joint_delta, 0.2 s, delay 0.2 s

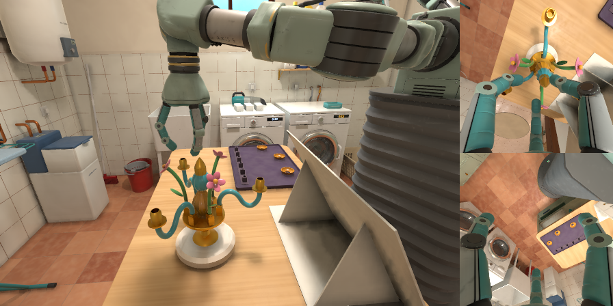R joints 130 30 -81 100 -104 141 115, 362 -126 570, 0 0 -100, 0 100 0, 142, tips 0 -82 147, 71 41 147, -71 41 147. L joints 96 108 -84 78 -137 122 -129, 184 747 286, 3 3 -100, 55 -83 -1, 50, tips 0 33 147, 29 -16 146, -28 -17 147. Torso joints 506. Base. Camera -266 885 452, 82 -44 -38, -48 -88 -2

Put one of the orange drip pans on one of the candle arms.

R503499499496500502496500 L551493436736515520729509t500505500i505497500m495498500 T498 B500500500
